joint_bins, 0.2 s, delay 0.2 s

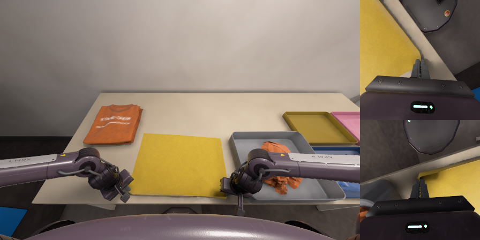R joints 74 65 -119 130 -56 -31 159, 253 -217 33, 0 4 -100, 22 98 4, 2. L joints 78 72 -122 128 -51 -26 2, 264 246 32, 0 -8 -100, -72 70 -6, 2. Torso joints 786. Base. Head 0 50. Camera 131 0 698, 64 0 -77, 0 -100 0

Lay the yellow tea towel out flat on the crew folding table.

125 129 126 128 132 125 125 0 126 126 127 127 129 126 127 1 128 128 128 128 128 128
